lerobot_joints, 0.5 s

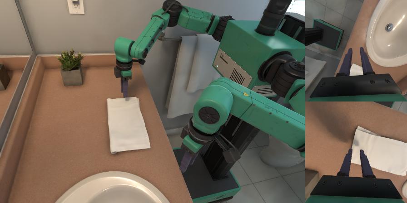R joints 100 32 -113 88 99 -73 43, 532 -145 63, 0 0 -100, -17 99 0, 24. L joints 81 77 -73 121 92 -98 -16, 418 302 150, 0 0 -100, 87 50 0, 24. Torso joints 742. Camera 634 531 625, -26 -70 -66, -96 25 11
{"right_j1.pos": 99.6, "right_j2.pos": 32.4, "right_j3.pos": -112.6, "right_j4.pos": 87.7, "right_j5.pos": 98.9, "right_j6.pos": -73.0, "right_j7.pos": 42.9, "right_grip.pos": 30, "left_j1.pos": 81.1, "left_j2.pos": 77.2, "left_j3.pos": -73.2, "left_j4.pos": 121.2, "left_j5.pos": 92.4, "left_j6.pos": -97.7, "left_j7.pos": -16.2, "left_grip.pos": 30, "t1.pos": 742.4}

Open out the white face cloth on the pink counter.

{"right_j1.pos": 99.9, "right_j2.pos": 35.6, "right_j3.pos": -112.3, "right_j4.pos": 94.4, "right_j5.pos": 97.2, "right_j6.pos": -73.0, "right_j7.pos": 15.0, "right_grip.pos": 30, "left_j1.pos": 80.7, "left_j2.pos": 76.6, "left_j3.pos": -73.5, "left_j4.pos": 121.2, "left_j5.pos": 91.9, "left_j6.pos": -97.3, "left_j7.pos": -16.2, "left_grip.pos": 30, "t1.pos": 744.3}
